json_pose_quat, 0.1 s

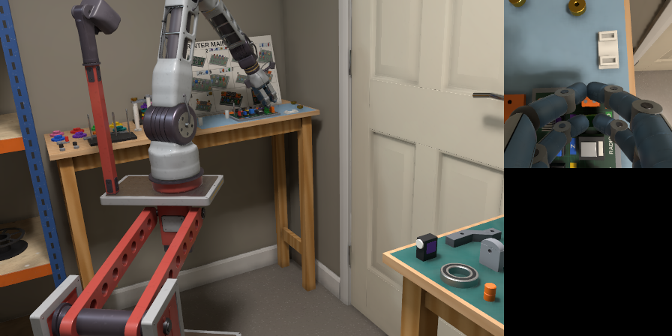R 831 -238 904, 34 -33 -88, -82 -57 -10, 0, tips 18 -7 146, 18 6 146, -18 13 147, -18 -7 145. Base. Camera -1072 -509 1272, 93 18 -32, 17 -98 -6
{"arm": {"position": [0.831, -0.238, 0.904], "rotation": [0.069, 0.853, -0.459, 0.237], "gripper": 0.000, "thumb": [0.018, -0.007, 0.146], "index": [0.018, 0.006, 0.146], "middle": [-0.018, 0.013, 0.147], "ring": [-0.018, -0.007, 0.145]}, "base": [0.000, 0.000, 0.000]}

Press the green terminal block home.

{"arm": {"position": [0.831, -0.240, 0.892], "rotation": [0.070, 0.854, -0.459, 0.236], "thumb": [0.018, -0.004, 0.145], "index": [0.018, 0.001, 0.144], "middle": [-0.018, 0.005, 0.144], "ring": [-0.018, -0.003, 0.144]}}
